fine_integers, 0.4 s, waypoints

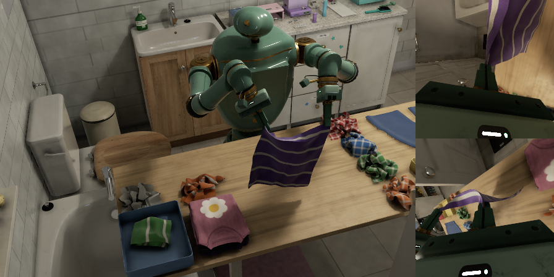R 649 -156 367, 39 34 -86, -17 -89 -43, 2. L 690 48 363, 60 -23 -76, -75 16 -64, 2. Base. Camera 1736 -584 1243, -77 16 -62, 26 96 -7
64860,-15579,36723,-26656,3590,-4941,197,68973,4807,36277,-16367,20948,-8311,190,0,0,0

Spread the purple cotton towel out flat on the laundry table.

67632,-16438,33812,-26452,3551,-5121,296,71982,5044,33720,-16170,20811,-8590,292,12,-1,0
